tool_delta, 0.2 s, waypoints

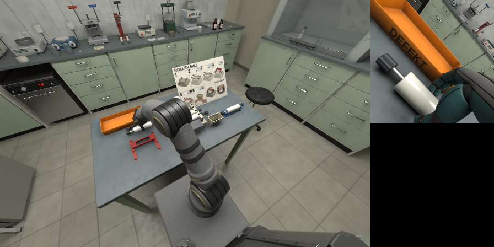R -275 617 496, 0 100 0, -48 0 88, 45, tips 13 10 104, 17 68 105, 4 68 105. Base. Head -29 50. Camera 642, 0 76 65, 100 0 0

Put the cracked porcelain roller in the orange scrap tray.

R478493472505501500499t500500500i500501500m500500500 B500500500 E500500
